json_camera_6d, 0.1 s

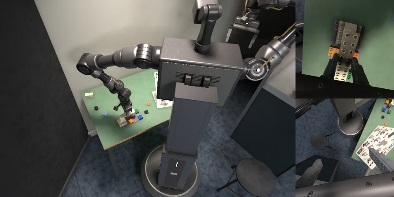R 486 -299 1051, -11 78 61, -89 -35 29, 110. L -158 111 1468, -2 65 76, -50 -67 56, 31. Base. Camera 2022, 1 -65 -76
{"right": {"position": [0.486, -0.299, 1.051], "rotation": [-0.438, 0.515, -0.737, -0.892, -0.349, 0.286], "gripper": 0.110}, "left": {"position": [-0.158, 0.111, 1.468], "rotation": [-0.867, 0.369, -0.334, -0.497, -0.666, 0.556], "gripper": 0.031}, "base": [0.000, 0.000, 0.000]}

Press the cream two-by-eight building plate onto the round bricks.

{"right": {"position": [0.485, -0.300, 1.052], "rotation": [-0.438, 0.515, -0.737, -0.892, -0.348, 0.287], "gripper": 0.110}, "left": {"position": [-0.158, 0.118, 1.479], "rotation": [-0.868, 0.371, -0.331, -0.497, -0.664, 0.558], "gripper": 0.000}, "base": [0.000, 0.000, 0.000]}
